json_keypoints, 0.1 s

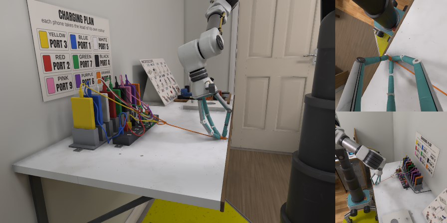R 266 -172 15, -34 0 -94, 94 -2 -34, 9, tips 0 -16 200, 8 4 199, -8 4 200. Base. Camera 214 562 286, 30 -92 -25, -95 -30 -2
{"arm": {"points": [306.9, -171.6, 127.6, 251.8, -171.5, 20.0, 279.3, -172.0, 9.9], "thumb": [0.0, -15.5, 199.7], "index": [7.8, 4.3, 199.4], "middle": [-7.6, 4.3, 199.5]}, "base": [0.0, 0.0, 0.000]}

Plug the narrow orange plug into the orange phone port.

{"arm": {"points": [299.1, -169.1, 127.5, 244.7, -168.3, 19.6, 271.2, -169.2, 9.9], "thumb": [0.0, -15.5, 199.8], "index": [7.1, 4.3, 200.0], "middle": [-7.5, 3.3, 199.5]}, "base": [-0.1, 0.0, 0.000]}
